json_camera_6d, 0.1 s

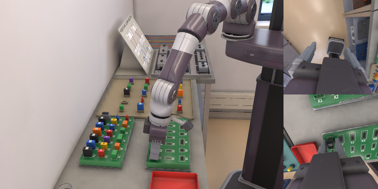R 43 188 914, -10 87 48, 13 -46 88, 30. L 437 134 678, 4 89 46, -81 -24 54, 94. Base. Camera 644, -4 -89 -46
{"right": {"position": [0.043, 0.188, 0.914], "rotation": [-0.987, -0.147, 0.064, 0.126, -0.465, 0.876], "gripper": 0.030}, "left": {"position": [0.437, 0.134, 0.678], "rotation": [-0.590, 0.397, -0.703, -0.806, -0.243, 0.539], "gripper": 0.094}, "base": [0.000, 0.000, 0.000]}

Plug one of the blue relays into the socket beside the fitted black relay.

{"right": {"position": [0.042, 0.170, 0.905], "rotation": [-0.987, -0.147, 0.064, 0.126, -0.465, 0.877], "gripper": 0.030}, "left": {"position": [0.437, 0.134, 0.678], "rotation": [-0.590, 0.397, -0.703, -0.806, -0.243, 0.540], "gripper": 0.094}, "base": [0.000, 0.000, 0.001]}
